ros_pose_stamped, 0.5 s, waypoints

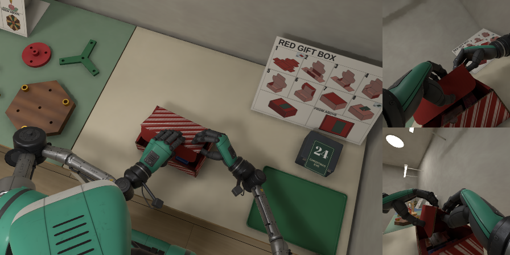R 493 -113 145, -4 95 -29, 62 26 74, 2, tips 16 35 124, 21 52 123, 4 54 124, -12 54 121, -28 54 109. L 464 -61 142, 70 -25 -67, -63 22 -74, 51, tips 16 -13 124, 21 -78 125, 4 -80 125, -13 -74 122, -28 -76 109. Base. Camera 91 -219 1226, 38 12 -92, 34 -94 2
right_pose: {position: {x: 0.4935, y: -0.1134, z: 0.1453}, orientation: {x: -0.251, y: -0.764, z: -0.556, w: 0.211}}
right_gripper: {position: 0.0024}
right_thumb: {thumb_x: 0.0163, thumb_y: 0.0353, thumb_z: 0.1242}
right_index: {index_x: 0.0208, index_y: 0.0515, index_z: 0.1228}
right_middle: {middle_x: 0.0039, middle_y: 0.0539, middle_z: 0.1236}
right_ring: {ring_x: -0.0123, ring_y: 0.0542, ring_z: 0.1207}
right_little: {little_x: -0.0278, little_y: 0.0540, little_z: 0.1095}
left_pose: {position: {x: 0.4636, y: -0.0605, z: 0.1422}, orientation: {x: -0.527, y: 0.747, z: -0.331, w: 0.232}}
left_gripper: {position: 0.0507}
left_thumb: {thumb_x: 0.0158, thumb_y: -0.0133, thumb_z: 0.1244}
left_index: {index_x: 0.0209, index_y: -0.0783, index_z: 0.1254}
left_middle: {middle_x: 0.0044, middle_y: -0.0797, middle_z: 0.1249}
left_ring: {ring_x: -0.0125, ring_y: -0.0744, ring_z: 0.1218}
left_little: {little_x: -0.0276, little_y: -0.0764, little_z: 0.1091}
base: {forward: 0.0000, left: 0.0000, turn_left: 0.000}

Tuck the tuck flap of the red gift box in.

right_pose: {position: {x: 0.4915, y: -0.1130, z: 0.1437}, orientation: {x: -0.247, y: -0.769, z: -0.553, w: 0.203}}
right_gripper: {position: 0.0000}
right_thumb: {thumb_x: 0.0250, thumb_y: 0.0615, thumb_z: 0.1126}
right_index: {index_x: 0.0199, index_y: 0.0396, index_z: 0.1171}
right_middle: {middle_x: 0.0043, middle_y: 0.0508, middle_z: 0.1224}
right_ring: {ring_x: -0.0121, ring_y: 0.0531, ring_z: 0.1203}
right_little: {little_x: -0.0278, little_y: 0.0539, little_z: 0.1095}
left_pose: {position: {x: 0.4642, y: -0.0600, z: 0.1411}, orientation: {x: -0.527, y: 0.747, z: -0.332, w: 0.233}}
left_gripper: {position: 0.0546}
left_thumb: {thumb_x: 0.0147, thumb_y: -0.0118, thumb_z: 0.1244}
left_index: {index_x: 0.0209, index_y: -0.0810, index_z: 0.1254}
left_middle: {middle_x: 0.0044, middle_y: -0.0817, middle_z: 0.1249}
left_ring: {ring_x: -0.0126, ring_y: -0.0817, ring_z: 0.1218}
left_little: {little_x: -0.0276, little_y: -0.0830, little_z: 0.1091}
